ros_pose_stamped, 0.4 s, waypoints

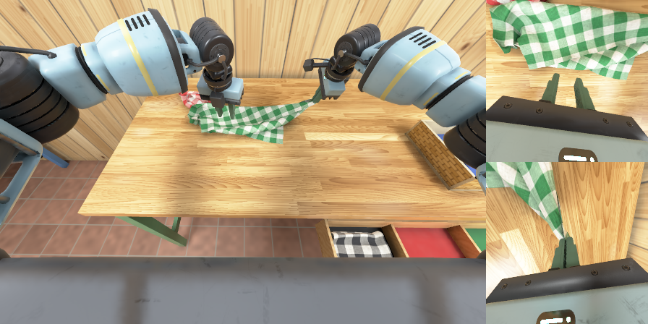R 735 -269 895, 38 1 -93, 93 3 38, 2. L 626 54 912, 23 -4 -97, -23 -97 -1, 30. Base. Head 0 55. Camera 203 0 1247, 57 0 -82, 0 -100 0
right_pose: {position: {x: 0.7349, y: -0.2690, z: 0.8946}, orientation: {x: 0.684, y: 0.703, z: 0.138, w: 0.133}}
right_gripper: {position: 0.0019}
left_pose: {position: {x: 0.6264, y: 0.0538, z: 0.9125}, orientation: {x: 0.986, y: -0.118, z: 0.115, w: 0.008}}
left_gripper: {position: 0.0299}
base: {forward: 0.0000, left: 0.0000, turn_left: 0.000}
head: {pan: 0.001, tilt: 0.960}

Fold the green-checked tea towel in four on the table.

right_pose: {position: {x: 0.7345, y: -0.2782, z: 0.8912}, orientation: {x: 0.685, y: 0.704, z: 0.133, w: 0.130}}
right_gripper: {position: 0.0000}
left_pose: {position: {x: 0.6112, y: -0.0119, z: 0.8915}, orientation: {x: 0.990, y: -0.114, z: 0.083, w: 0.011}}
base: {forward: 0.0003, left: 0.0000, turn_left: 0.000}
head: {pan: -0.003, tilt: 0.959}
